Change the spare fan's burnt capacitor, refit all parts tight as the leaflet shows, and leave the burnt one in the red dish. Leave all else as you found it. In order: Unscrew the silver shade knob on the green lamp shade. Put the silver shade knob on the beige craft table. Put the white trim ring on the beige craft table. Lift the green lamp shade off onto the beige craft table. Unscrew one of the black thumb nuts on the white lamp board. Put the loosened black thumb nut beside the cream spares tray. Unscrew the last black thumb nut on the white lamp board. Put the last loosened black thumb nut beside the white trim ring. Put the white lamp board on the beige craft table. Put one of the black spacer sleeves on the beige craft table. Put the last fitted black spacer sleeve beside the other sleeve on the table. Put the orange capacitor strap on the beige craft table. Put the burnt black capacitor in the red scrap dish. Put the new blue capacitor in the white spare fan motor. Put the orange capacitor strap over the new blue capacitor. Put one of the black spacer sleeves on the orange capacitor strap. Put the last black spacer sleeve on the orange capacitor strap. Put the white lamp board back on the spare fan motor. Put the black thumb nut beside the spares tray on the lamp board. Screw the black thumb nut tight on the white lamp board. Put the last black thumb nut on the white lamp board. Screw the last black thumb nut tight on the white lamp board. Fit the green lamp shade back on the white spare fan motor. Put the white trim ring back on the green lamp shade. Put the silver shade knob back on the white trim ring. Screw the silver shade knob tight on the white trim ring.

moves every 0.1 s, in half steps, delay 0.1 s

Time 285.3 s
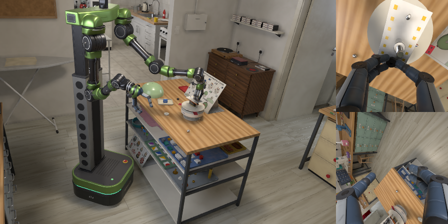C527 R480687623555578471425562522072t500455645i512544647m488544647e383702692 L580722749496600492556509583012t500516644i512486645m488486646e490668768

L497496503504396501500
L497496503504440501500i500511496m500514495
hold
Lt500483493
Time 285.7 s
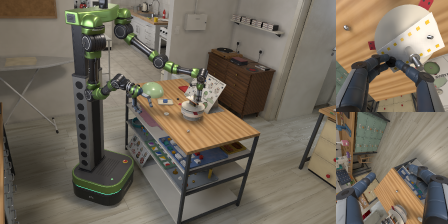C527 R480687623555578471425562522072t500455645i512544647m488544647e383702692 L580722749500600493505507600012t500516644i512486645m488486646e498655765

L498496501500496500500
hold
hold
L498498501500502500500t500488495i500508497m500510496
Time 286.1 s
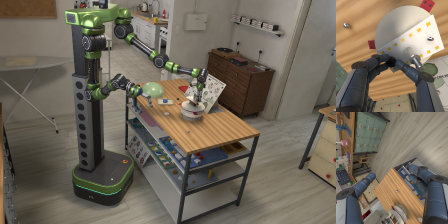C527 R480687623555578471425562522072t500455645i512544647m488544647e383702692 L580722749500600493503507600012t500516644i512486646m488486646e499653764

L498498501500512500500t500496499i500503499m500503499
L498498501499548498500t500501500i500499500m500499500
L500498500499590498500t500502500i500498500m500498500
L500498500499624498500t500503500i500497500m500497500
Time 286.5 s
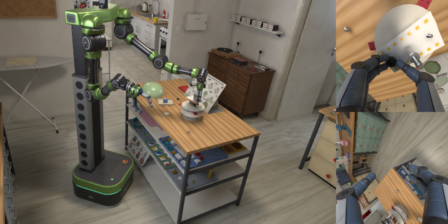C527 R480687622555578471425562522072t500455645i512544647m488544647e383702692 L580722749499600493515507599016t500518645i512485646m488485646e498655765

L498498501500642500500i500497500m500496500
L499498502502648499500m500497500
L499498502501648498500t500501499
L499498502501648496500
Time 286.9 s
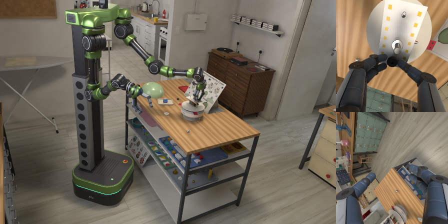C527 R480687623555578471425562522072t500455645i512544647m488544647e383702692 L580722748493600495579509561022t500521645i512482646m488481646e489668768

L499498502499640496500
L501498502499604496500i500499500m500498500
L501498502499560496500t500499501i500498500
Lt500500501
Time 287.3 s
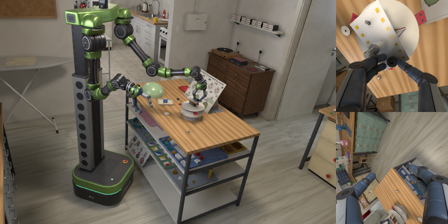C527 R480687623555578471425562522072t500455645i512544647m488544647e383702692 L580722748492600500600508497023t500521644i512481646m488480646e484675773

Lt500501501i500498500m500499500
L498498501
Li500499501
Lt500497501i500503501m500503501
Li500504500m500504500
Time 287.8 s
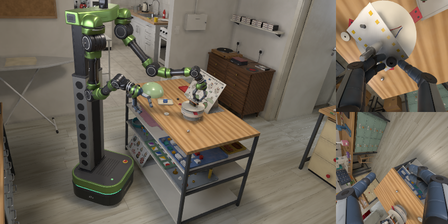C527 R480687623555578471425562522072t500455645i512544647m488544647e383702692 L580722748493600500599507490025t500522645i512479646m488479646e484676774

L499498502500498500500t500496500i500505500m500505500
L499498502500496500500t500497499i500503499m500503499
Lt500488495i500510497m500509497
L496498501500496500500t500481491i500515494m500515494
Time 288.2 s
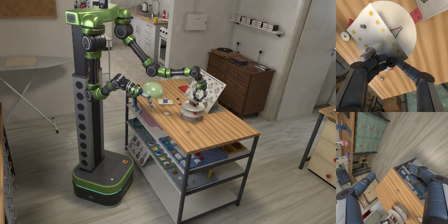C527 R480687623555578471425562522072t500455645i512544647m488544647e383702692 L580722748493600500599507491017t500518645i512484646m488483646e484676774

L496496501500488500500t500487495i500509497m500510496
L496496501500452500500t500487495i500508497m500510496
L497496503500410500500t500485494i500510496m500512495
L497496503500378500500t500483493i500511496m500513495
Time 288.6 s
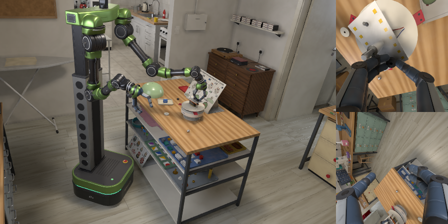C527 R480687623555578471425562522072t500455645i512544647m488544647e383702692 L580722748493600499600507505013t500516644i512486645m488485646e484676774

L495496503500360500500t500481492i500513495m500515495
L495496503502354499500t500480491m500515494
L496496501502352499500
L496496501502350499500t500481491
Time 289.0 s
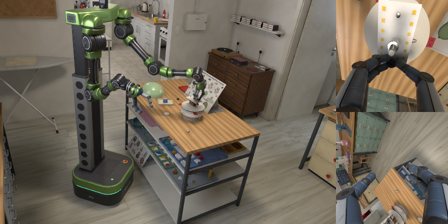C527 R480687623555578471425562522072t500455645i512544647m488544647e383702692 L580722749494600494571509570012t500516644i512487645m488485646e488670769

L496496501502358499500t500482492i500512495m500514494
L497496503504396501500
L497496503504440501500
hold
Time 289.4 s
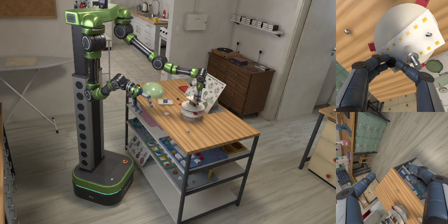C527 R480687623556578471425562522072t500455645i512544647m488544647e383702692 L580722749500600492510508599012t500516644i512487645m488485646e496657765

hold
hold
hold
Lt500487495i500509496m500510496
L500496500500510500500t500496499i500503499m500504499
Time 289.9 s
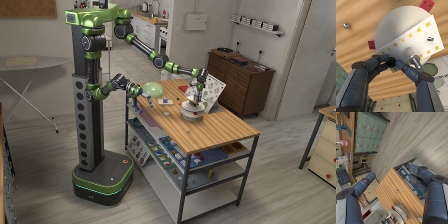C527 R480687623555578471425562522072t500455645i512544647m488544647e383702692 L580722749500600493503507600012t500516644i512487645m488485646e498654764

L500496500499548498500t500501500i500499500m500499500
L502496499498592499500t500502500i500498500m500498500
L500498500499624498500t500503500i500497500m500497500
L500498500500640500500m500497500
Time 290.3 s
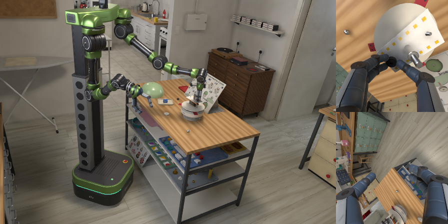C527 R480687623555578471425562522072t500455645i512544647m488544647e383702692 L580722749498600493523508597017t500518645i512484646m488484646e496659765

L499498502501646498500
L499498502501648498500t500501499
L499498502501650496500
L499498502501642496500
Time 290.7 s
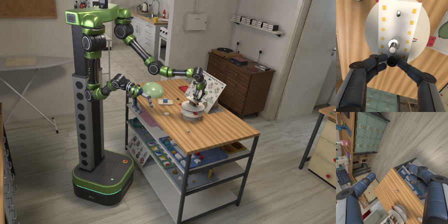C527 R480687623555578471425562522072t500455645i512544647m488544647e383702692 L580722748493600495584509553021t500520644i512483646m488481646e487671770

L501498502499604496500i500498500m500499500
L501498502499560496500t500500501i500497500m500498500
Lt500501501
Lt500501501i500498500
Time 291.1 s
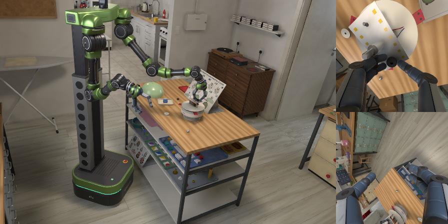C527 R480687623555578471425562522072t500455645i512544647m488544647e383702692 L580722748493600500600507494023t500521644i512481646m488480646e484675774

Lt500501501i500498501m500499501
Lt500501501
Lt500497501i500503501m500503501
L498498501500498500500t500495500i500505500m500505500
Lt500495500i500505500m500506500
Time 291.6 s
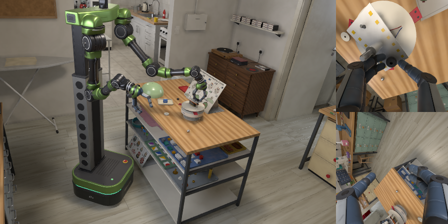C527 R480687623555578471425562522072t500455645i512544647m488544647e383702692 L580722748493600500599507490025t500522646i512479647m488479647e484676774

L498498501500496500500t500496499i500503499m500504499
L496498501t500489496i500508497m500509497
L496498501500496500500t500486494i500510496m500511495
L496498501500488500500t500488495m500510496
